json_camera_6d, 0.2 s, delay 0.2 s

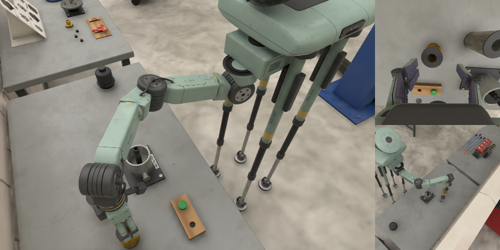R -181 271 712, 0 63 77, -53 -66 54, 86. Base. Camera 1688, 0 -64 -77
{"arm": {"position": [-0.181, 0.271, 0.712], "rotation": [-0.849, 0.410, -0.334, -0.529, -0.656, 0.538], "gripper": 0.086}, "base": [0.000, 0.000, 0.000]}

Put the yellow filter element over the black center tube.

{"arm": {"position": [-0.182, 0.293, 0.710], "rotation": [-0.849, 0.402, -0.343, -0.529, -0.654, 0.541], "gripper": 0.086}, "base": [0.000, 0.000, 0.000]}
